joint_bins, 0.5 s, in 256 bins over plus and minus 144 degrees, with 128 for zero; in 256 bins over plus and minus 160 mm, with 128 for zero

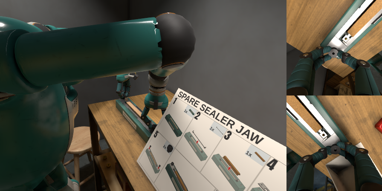R joints 104 41 -103 98 100 -63 100, 436 -64 76, 0 0 -100, 90 -43 0, 13, tips 0 -15 144, 12 15 146, -12 16 146. L joints 66 71 -64 120 -98 84 -69, 379 244 78, 0 0 -100, -67 -74 0, 13, tips 0 16 144, 12 -15 145, -12 -13 145. Torso joints 487. Base. Camera 182 -606 486, 31 85 -42, 94 -32 5

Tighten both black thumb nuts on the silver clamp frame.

131 127 124 128 131 131 181 0 128 128 128 128 128 128 128 128 128 129 129 126 128 129 127 72 0 128 128 128 128 128 128 128 128 128 128 128 128 128
